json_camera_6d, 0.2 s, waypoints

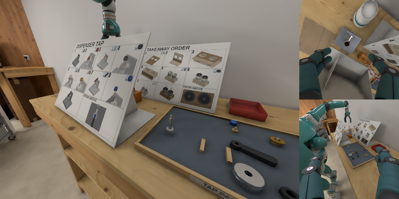R 335 -52 -157, -55 -3 83, 82 -18 54, 126, tips 0 -75 146, 12 74 147, -12 74 147. L -194 -249 558, 0 91 41, 100 3 -7, 92, tips 0 58 146, 12 -51 146, -12 -52 146. Base. Head 48 22. Camera 1062, 0 -93 -37
{"right": {"position": [0.335, -0.052, -0.157], "rotation": [-0.140, -0.983, -0.123, 0.820, -0.185, 0.541], "gripper": 0.126, "thumb": [0.000, -0.075, 0.146], "index": [0.012, 0.074, 0.147], "middle": [-0.012, 0.074, 0.147]}, "left": {"position": [-0.194, -0.249, 0.558], "rotation": [0.075, -0.411, 0.909, 0.997, 0.035, -0.066], "gripper": 0.092, "thumb": [0.000, 0.058, 0.146], "index": [0.012, -0.051, 0.146], "middle": [-0.012, -0.052, 0.146]}, "base": [0.000, 0.000, 0.000], "head": [0.836, 0.382]}

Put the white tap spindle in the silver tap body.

{"right": {"position": [0.335, -0.053, -0.158], "rotation": [-0.140, -0.982, -0.123, 0.820, -0.185, 0.541], "gripper": 0.126, "thumb": [0.000, -0.075, 0.146], "index": [0.012, 0.074, 0.147], "middle": [-0.012, 0.074, 0.147]}, "left": {"position": [-0.124, -0.273, 0.483], "rotation": [0.333, -0.533, 0.778, 0.943, 0.169, -0.288], "gripper": 0.061, "thumb": [0.000, 0.045, 0.145], "index": [0.012, -0.033, 0.133], "middle": [-0.012, -0.031, 0.131]}, "base": [0.000, 0.000, 0.001], "head": [0.836, 0.382]}
